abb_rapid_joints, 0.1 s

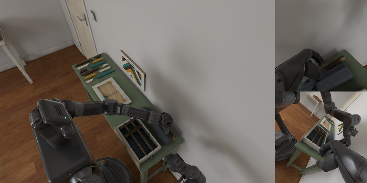R joints 69 71 -75 95 123 -71 -75, 400 -300 174, 0 10 -99, -1 99 10, 19, tips 15 30 124, 24 64 125, 6 64 126, -10 40 65, -21 39 59. L joints 59 -3 -61 70 16 -83 58, 567 -82 133, 3 0 -100, -100 1 -3, 19, tips 15 -30 125, 24 -64 126, 6 -64 125, -10 -40 66, -22 -39 60. Torso joints 366. Base. Camera 123 -425 1185, 34 52 -78, 83 -56 -2
T_ROB_R: MoveAbsJ [68.6,70.5,-74.5,95.4,123.4,-70.8,-74.9], vmax, fine, tool0;
T_ROB_R: g_MoveTo 18.6;
T_ROB_R: Set_thumb [14.8,30.1,124.3];
T_ROB_R: Set_index [23.7,63.7,124.9];
T_ROB_R: Set_middle [6.3,63.7,125.5];
T_ROB_R: Set_ring [-10.1,40.1,65.5];
T_ROB_R: Set_little [-21.5,39.0,59.3];
T_ROB_L: MoveAbsJ [59.1,-3.2,-61.5,70.2,16.5,-82.9,58.0], vmax, fine, tool0;
T_ROB_L: g_MoveTo 18.7;
T_ROB_L: Set_thumb [15.5,-30.1,124.7];
T_ROB_L: Set_index [23.9,-64.0,125.9];
T_ROB_L: Set_middle [6.3,-63.7,125.3];
T_ROB_L: Set_ring [-10.3,-39.9,66.1];
T_ROB_L: Set_little [-21.5,-39.1,59.7];
Set_torso [366.5];
Set_base [0.0,0.0,0.0];

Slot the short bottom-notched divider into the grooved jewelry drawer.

T_ROB_R: MoveAbsJ [68.5,70.6,-74.5,95.6,123.4,-70.7,-74.9], vmax, fine, tool0;
T_ROB_R: g_MoveTo 18.8;
T_ROB_R: Set_thumb [14.9,30.3,124.3];
T_ROB_R: Set_middle [6.3,63.8,125.5];
T_ROB_R: Set_ring [-10.2,40.2,65.6];
T_ROB_R: Set_little [-21.0,39.4,59.4];
T_ROB_L: MoveAbsJ [61.4,-3.3,-66.3,64.4,19.7,-76.9,60.4], vmax, fine, tool0;
T_ROB_L: g_MoveTo 18.5;
T_ROB_L: Set_middle [6.3,-63.3,125.3];
T_ROB_L: Set_ring [-10.3,-39.8,66.2];
T_ROB_L: Set_little [-21.6,-39.4,59.2];
Set_base [-0.1,0.1,0.0];
